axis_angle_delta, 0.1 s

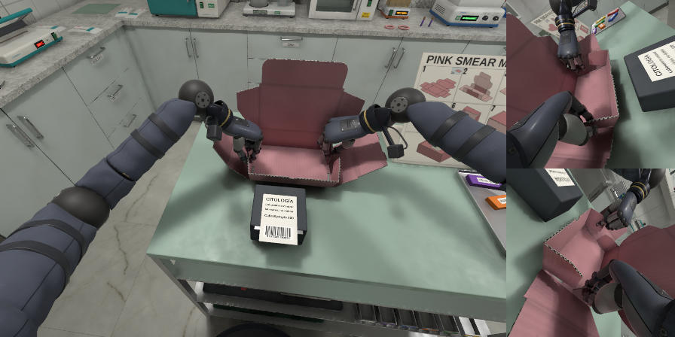R 598 -223 913, 27 -3 -96, 12 99 0, 0, tips 16 40 123, 24 51 125, 2 51 124, -10 43 56, -22 42 51. L 559 11 925, -6 -3 -100, -28 96 -1, 0, tips 14 -39 124, 17 -50 125, 6 -44 68, -10 -40 60, -21 -40 54. Base. Head 0 49. Camera 126 1 1381, 66 0 -75, 0 -100 0

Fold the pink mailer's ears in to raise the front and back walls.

right position: -0.1 -0.1 -0.8; rotation: -0.41 0.91 0.10 0.8; thumb: 1.2 3.9 -2.4; index: -0.8 -2.6 -1.6; middle: 0.3 -0.8 -0.3; ring: 0.0 -0.1 0.0; little: 0.1 0.0 0.0
left position: 1.9 -0.2 -1.8; rotation: 0.15 0.62 0.77 6.5; thumb: 0.5 -2.9 -1.4; index: 0.6 2.7 -1.5; middle: 0.0 0.0 -0.3; ring: 0.0 -0.1 -0.3; little: 0.0 0.0 -0.2
base: 0.0 0.0 0.0
head: 0.1 -0.1
